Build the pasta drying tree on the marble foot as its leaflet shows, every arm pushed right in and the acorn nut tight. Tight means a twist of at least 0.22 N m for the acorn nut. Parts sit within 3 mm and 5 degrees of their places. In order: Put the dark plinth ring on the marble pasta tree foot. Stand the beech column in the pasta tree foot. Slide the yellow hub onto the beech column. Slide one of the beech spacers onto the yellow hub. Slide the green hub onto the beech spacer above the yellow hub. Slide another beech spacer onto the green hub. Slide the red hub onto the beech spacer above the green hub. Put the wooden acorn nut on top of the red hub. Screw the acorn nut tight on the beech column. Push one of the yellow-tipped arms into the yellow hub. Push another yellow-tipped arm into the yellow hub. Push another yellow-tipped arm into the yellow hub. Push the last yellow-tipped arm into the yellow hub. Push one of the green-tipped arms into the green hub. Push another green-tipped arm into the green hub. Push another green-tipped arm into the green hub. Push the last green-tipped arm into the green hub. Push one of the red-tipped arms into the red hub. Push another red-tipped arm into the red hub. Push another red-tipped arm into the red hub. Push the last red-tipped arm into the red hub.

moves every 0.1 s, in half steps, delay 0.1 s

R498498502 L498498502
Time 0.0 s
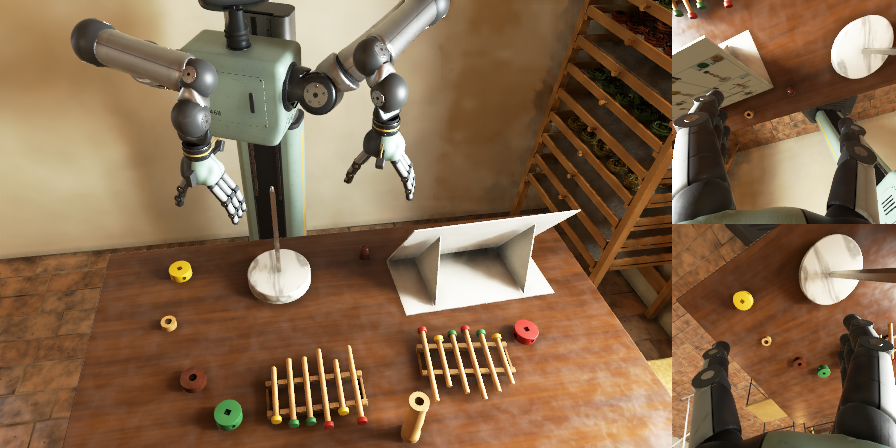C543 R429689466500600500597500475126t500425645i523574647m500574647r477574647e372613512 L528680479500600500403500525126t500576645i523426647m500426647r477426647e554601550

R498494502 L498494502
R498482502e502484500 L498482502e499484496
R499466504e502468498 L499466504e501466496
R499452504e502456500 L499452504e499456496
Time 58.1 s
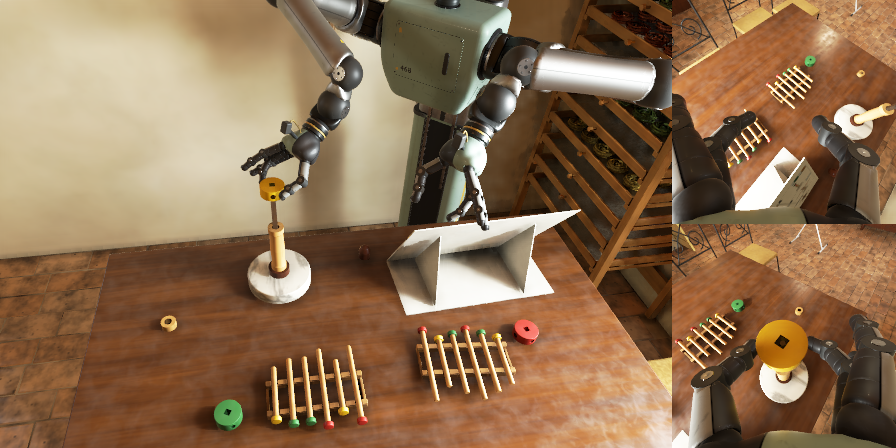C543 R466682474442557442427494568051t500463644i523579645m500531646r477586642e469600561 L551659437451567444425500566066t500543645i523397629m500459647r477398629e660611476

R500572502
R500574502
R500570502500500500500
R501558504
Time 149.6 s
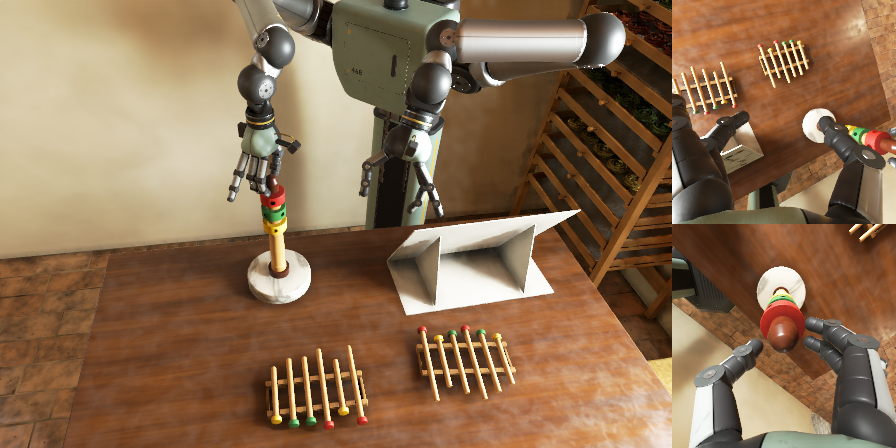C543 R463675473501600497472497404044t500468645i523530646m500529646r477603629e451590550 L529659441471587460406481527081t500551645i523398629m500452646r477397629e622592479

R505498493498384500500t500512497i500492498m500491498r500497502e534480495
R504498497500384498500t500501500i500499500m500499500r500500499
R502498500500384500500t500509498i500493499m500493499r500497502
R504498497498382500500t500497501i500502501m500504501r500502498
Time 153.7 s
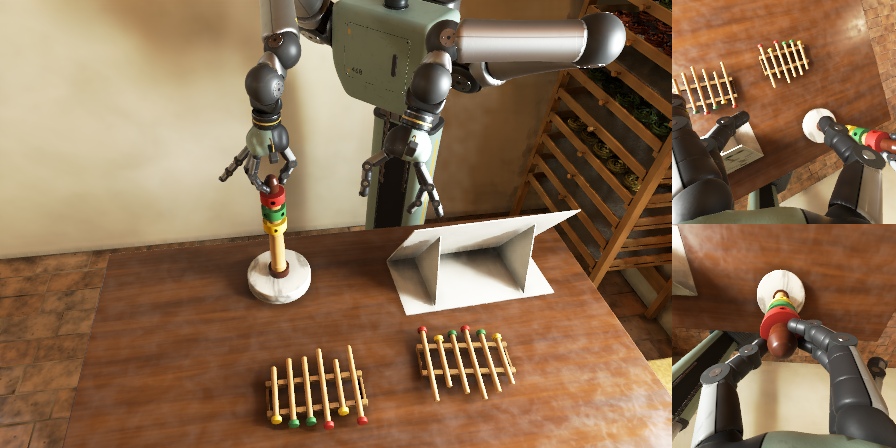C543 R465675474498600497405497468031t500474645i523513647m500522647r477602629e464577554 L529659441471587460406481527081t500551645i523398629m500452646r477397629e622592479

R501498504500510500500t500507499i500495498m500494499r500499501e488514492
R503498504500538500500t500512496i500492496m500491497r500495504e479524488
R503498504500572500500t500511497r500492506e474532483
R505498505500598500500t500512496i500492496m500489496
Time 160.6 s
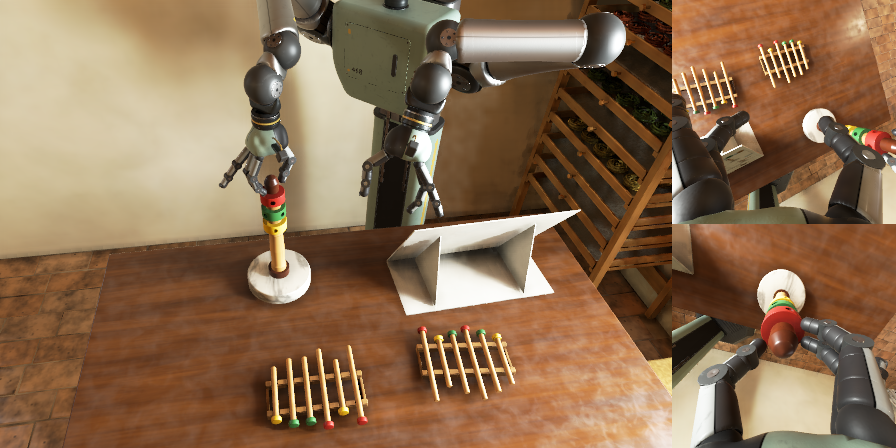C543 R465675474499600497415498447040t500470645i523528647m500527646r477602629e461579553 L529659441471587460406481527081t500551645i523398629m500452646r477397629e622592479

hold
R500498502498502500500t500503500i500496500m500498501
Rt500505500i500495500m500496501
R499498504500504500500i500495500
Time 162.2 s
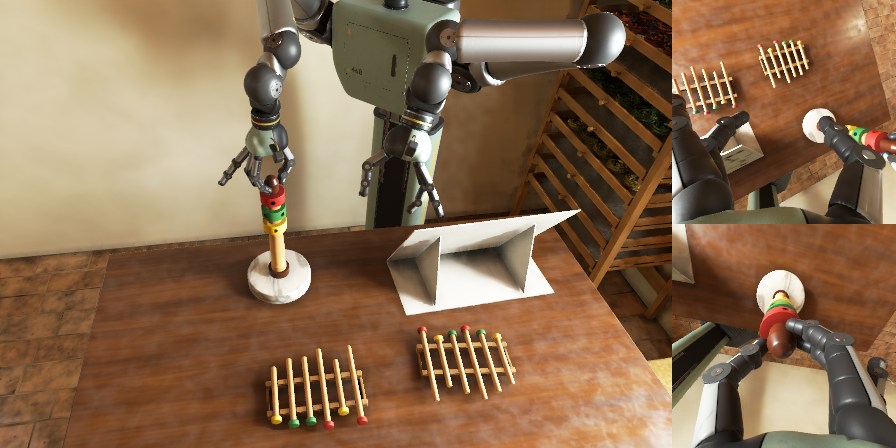C543 R465675473498600497410497457027t500475645i523511647m500519647r477602630e461579553 L529659441471587460406481527081t500551645i523398629m500452646r477397629e622592479

R503498506500570500500i500488494r500494505
R505498503500596500500t500518493i500487494m500484495r500494505
R507498503500610500500t500519493i500486494m500483494r500494505
R506498501500614500500t500522491i500485493m500481493r500493505
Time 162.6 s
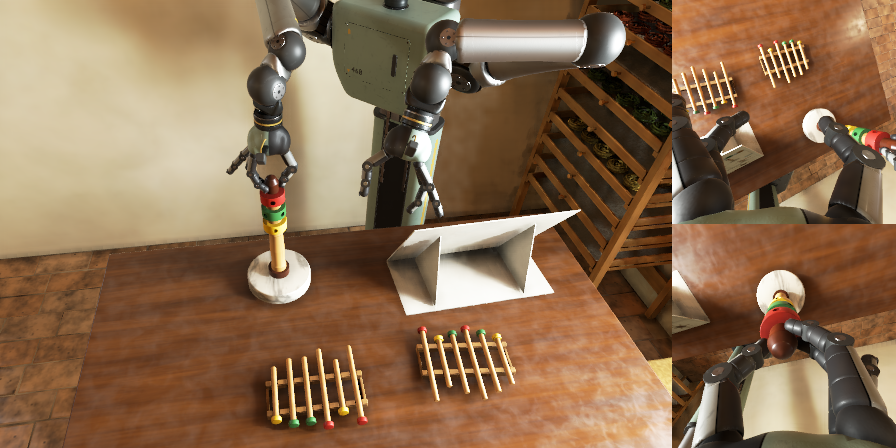C543 R466675474497600499403497522025t500477645i523510646m500519646r477595636e459583551 L529659441471587460406481527081t500551645i523398629m500452646r477397629e622592479

R506498499500616500500t500524490i500483492m500480492r500494504
R506498497500616500500
R506498497500616500500r500496503
R503498495500616500500m500479492r500495503e511522482
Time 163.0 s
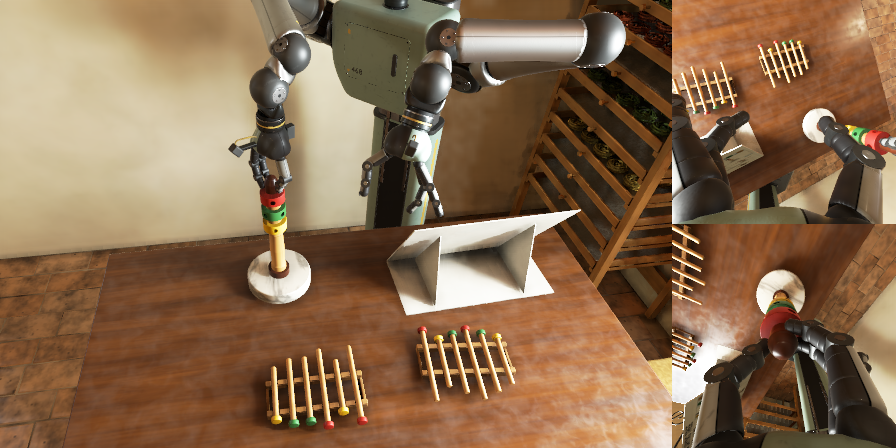C543 R467675473497600502454497589024t500477644i523510646m500519646r477589640e458590546 L529659441471587460406481527081t500551645i523398629m500452646r477397629e622592479

R503498493500616500500e518512486
R501498494498616500500r500499500e514508489
R501498494498616500500r500499500e511506492
R498498492500614500500r500498501e507510493
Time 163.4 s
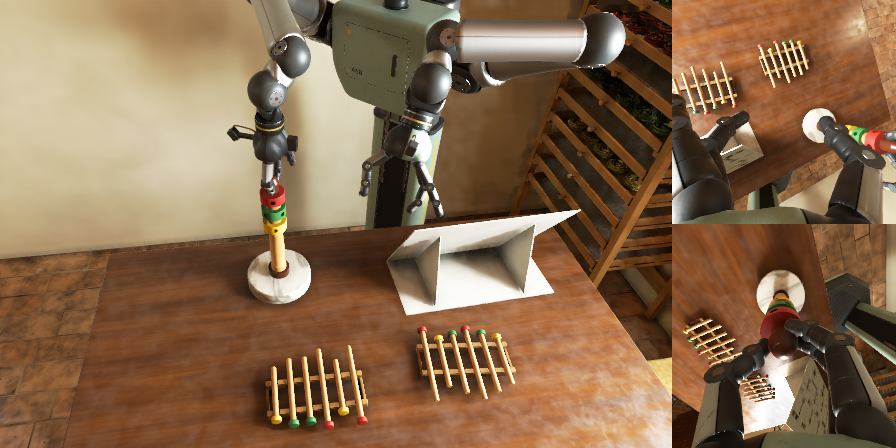C543 R467675472499600504538497592024t500478644i523510646m500519646r477585642e460591545 L529659441471587460406481527081t500551645i523398629m500452646r477397629e622592479

R496498493500614500500r500496502e500512492
R495498495498616500500e495512493
R493498495498616500500e493508497
R493498497500612500500r500497501e492508500
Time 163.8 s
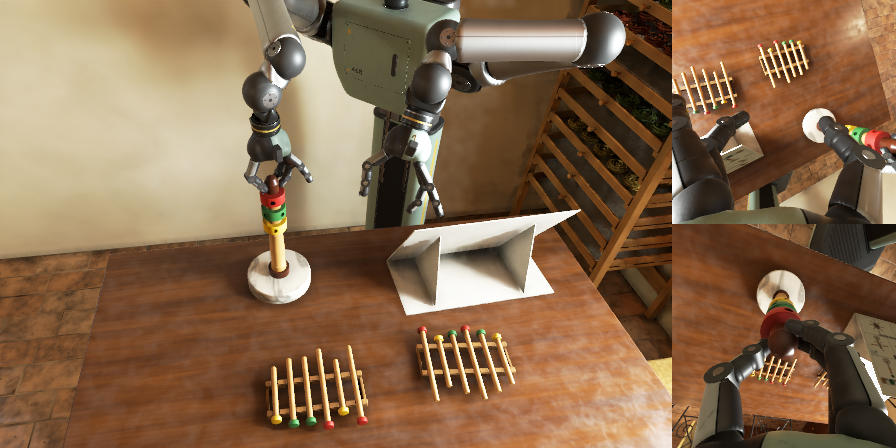C543 R466675471503600503595497531024t500478644i523510646m500519646r477582644e458593544 L529659441471587460406481527081t500551645i523398629m500452646r477397629e622592479

R493498497500612500500e488510500
R492498500498610500500e482508503
R492496502498610500500r500498501e480510504
R493496504500612500500e483506505
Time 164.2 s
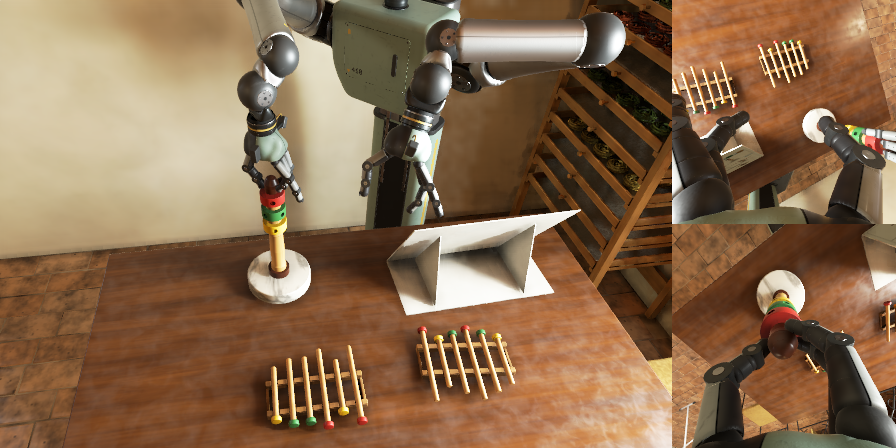C543 R465675471504600500587497450024t500477644i523510646m500519646r477579645e454594545 L529659441471587460406481527081t500551645i523398629m500452646r477397629e622592479

R493496505500610500500e487500507
R493496505500610500500e487502507
R495496507498612500500e489500504
R495496507500610502500e493502504
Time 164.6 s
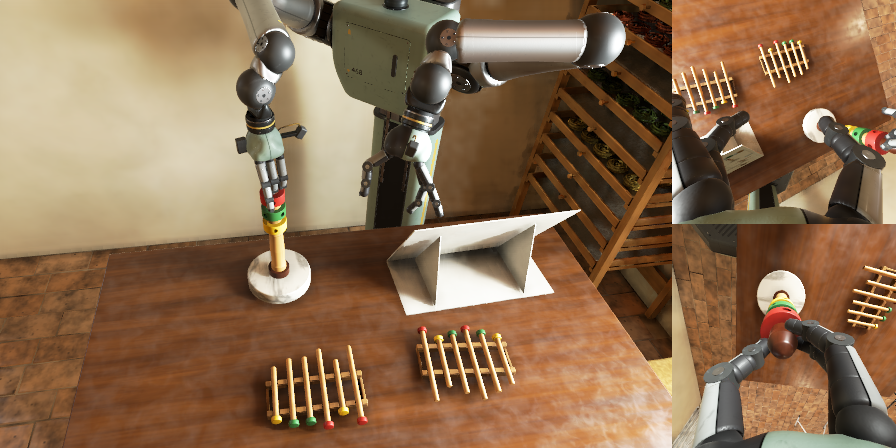C543 R464675472503600498523497403024t500477644i523510646m500519646r477578645e450594548 L529659441471587460406481527081t500551645i523398629m500452646r477397629e622592479

R497498507500610500500e494500503
R497498507500598500500e497498505
R499498506500576500500e503494504
R499498506500548500500
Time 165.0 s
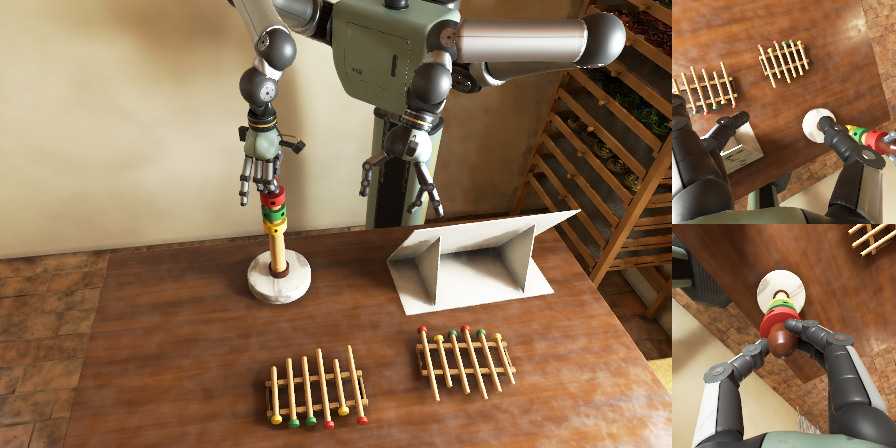C543 R464676473501600496454497411024t500477644i523510646m500519646r477578645e449593549 L529659441471587460406481527081t500551645i523398629m500452646r477397629e622592479

R499498504500520500500
hold
hold
Rt500512496i500491496m500489496
R498498502500498500500t500499500i500499500m500499500
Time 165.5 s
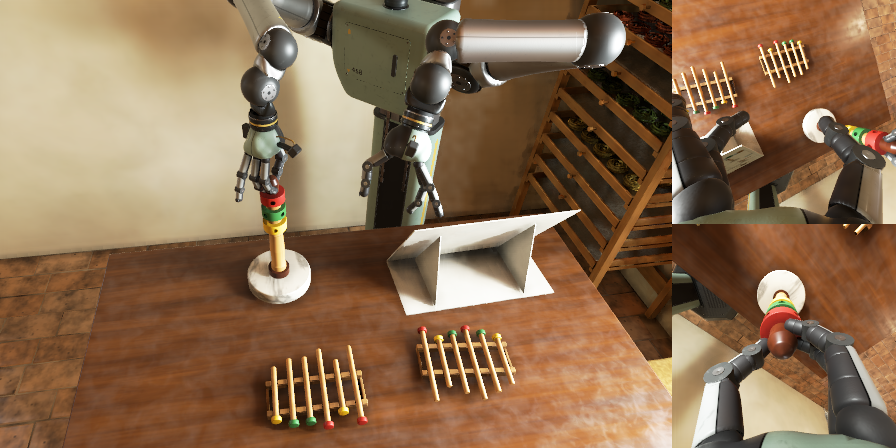C543 R464676473501600496446497416024t500477645i523510646m500519646r477578645e449593549 L529659441471587460406481527081t500551645i523398629m500452646r477397629e622592479

R498498502500496500500i500501500m500501500
R498498502500496500500
R499498504500496500500t500501500i500501500m500501500
R499498504500490500500t500500499i500501500m500501500
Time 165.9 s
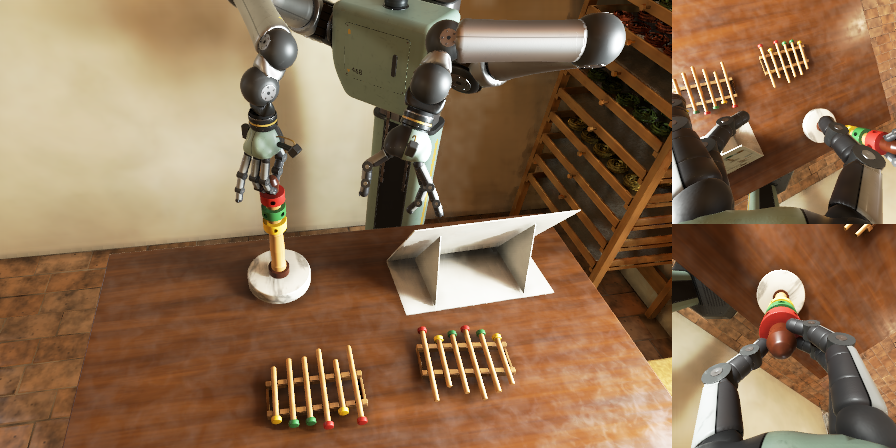C543 R464675473500600497449497414029t500474645i523512647m500520647r477578645e449593549 L529659441471587460406481527081t500551645i523398629m500452646r477397629e622592479

R498498502498462500500t500496500i500505500m500505500r500502499
R498498498498430500500t500492500i500513500m500508500r500513493
R497498496500406500500t500492500i500518499m500506500r500519489e522484498
R501498496500394500500t500496500i500512500r500519488
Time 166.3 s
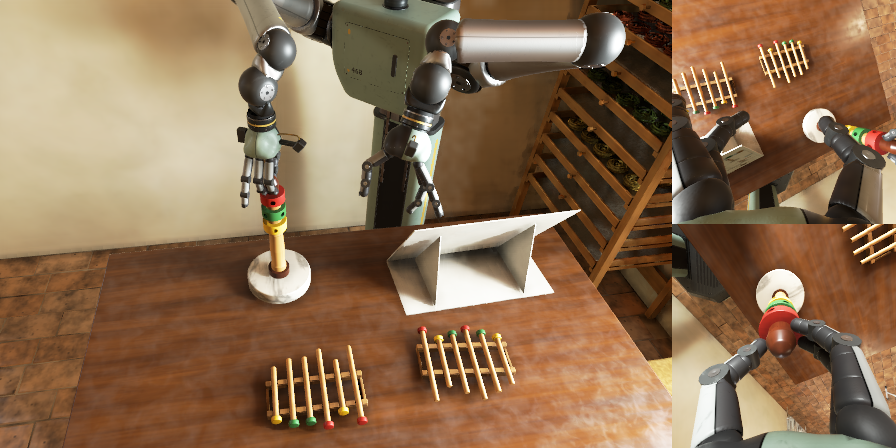C543 R463675472502600497492497400040t500469645i523522647m500526647r477588640e451591549 L528659441471587460406481527081t500551645i523398629m500452646r477397629e622592479

R502498498500386500500t500499500i500505500r500513491
R502500498500386500500t500502500r500508494e534482497
R504498497500386500500t500503500
R506498501500388500500t500503500r500503498
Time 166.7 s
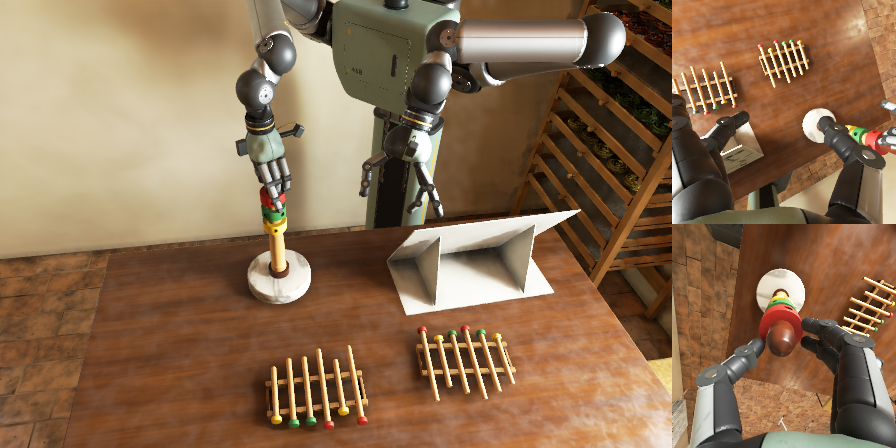C543 R464675470504600500570497429041t500469645i523528647m500527647r477601631e458586549 L529659441471587460406481527081t500551645i523398629m500452646r477397629e622592479

R506498501498386498500
R505498503498386498500
R505498503500388500500e518506488
R507498503500388500500r500501499e507520482
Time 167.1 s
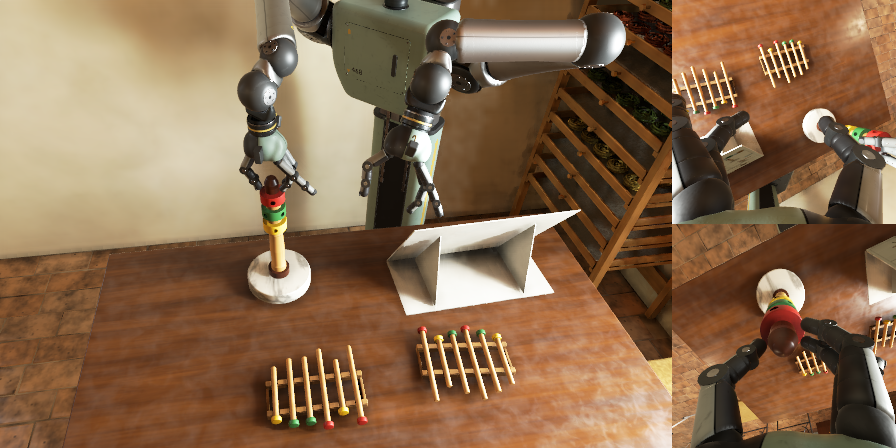C543 R465675470503600502600497506040t500470645i523527647m500527647r477601630e463584548 L529659441471587460406481527081t500551645i523398629m500452646r477397629e622592479

R507500505500386500500e503520485
R505498507498386500500e504510491
R504498509498386500500r500502498e505506493
R502498512500386500500e506502497
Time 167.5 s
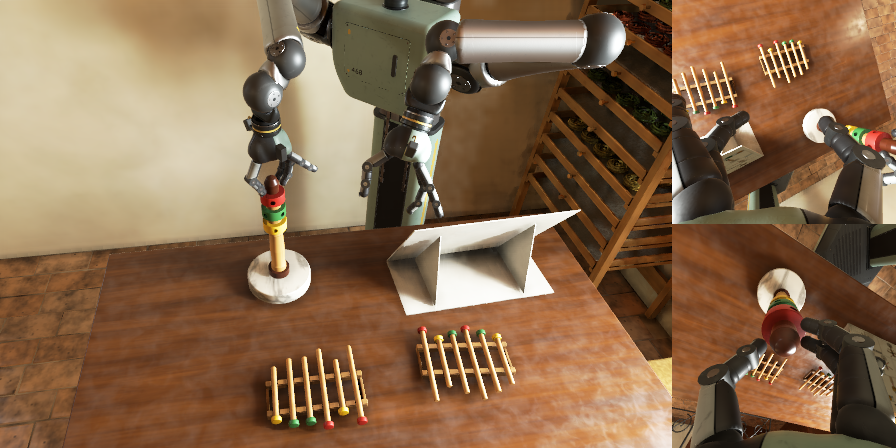C543 R467675471501600504561497579039t500470645i523527647m500527647r477601631e463586547 L529659441471587460406481527081t500551645i523398629m500452646r477397629e622592479

R502498510500388500500e506498499
R502498510498386500500e504494501
R500500510498386500500e498496502
R498498511500384500500e497496505
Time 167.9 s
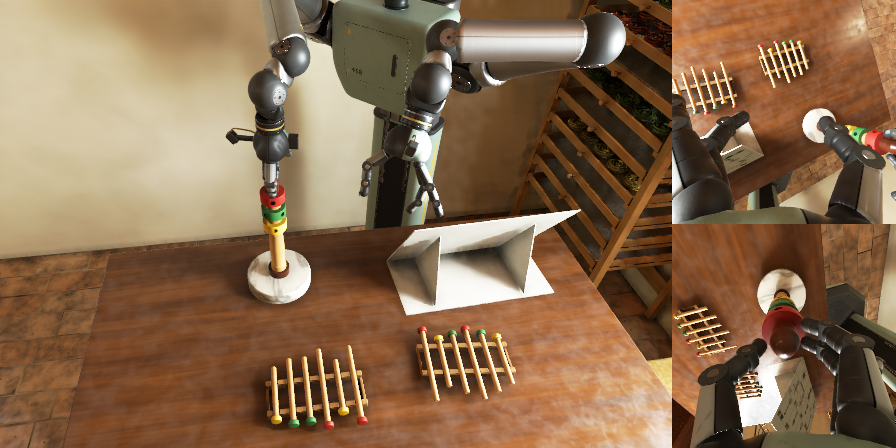C543 R467675472498600502481497598039t500470645i523527647m500527647r477601631e463584548 L529659441471587460406481527081t500551645i523398629m500452646r477397629e622592479

R496498511500386500500e497494507
R496498509498386500500e498490509
R493498507498384500500e493494507
R493498507500386500500e489500504
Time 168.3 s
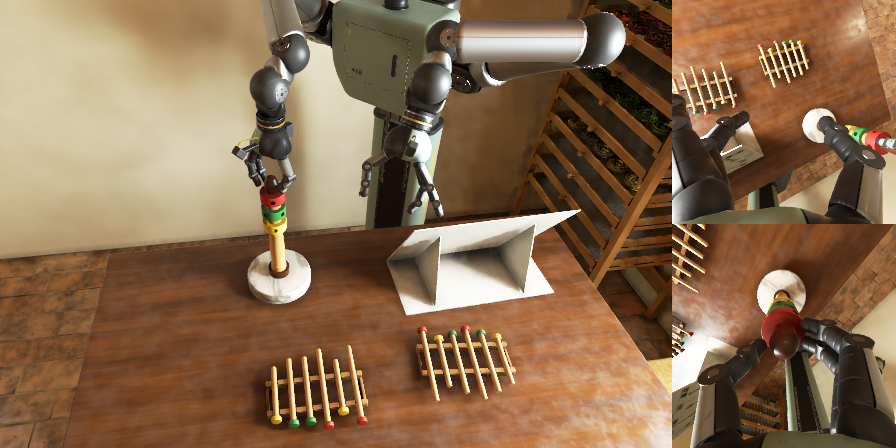C543 R466675473496600500413497550039t500470645i523527647m500527647r477601631e462582551 L529659441471587460406481527081t500551645i523398629m500452646r477397629e622592479

R493498505500386500500e497494507
R493500504500390500500e508486509
R494498503500412500500
R496498503500440500500
